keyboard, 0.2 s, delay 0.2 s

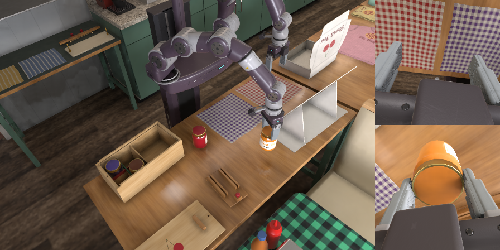R 265 929 833, 0 100 0, 29 0 -96, 67. L 343 810 1146, 0 100 0, -80 0 -61, 94. Base. Camera 1092, -7 71 70, 99 10 0

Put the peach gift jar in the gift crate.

R> a32 r16 s7 e1 x10
